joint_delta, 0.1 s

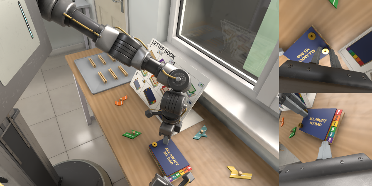R joints 55 30 -91 66 -34 17 -115, 543 -133 22, 6 69 -72, 83 -43 -35, 0. L joints 57 -6 -58 35 -77 -46 90, 564 34 47, 0 0 -100, 43 90 0, 29. Torso joints 835. Base. Camera 454 -448 730, -1 75 -67, 100 1 0

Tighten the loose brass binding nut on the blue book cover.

R500499500499500500500500 L479497571500502433746500 B500500500
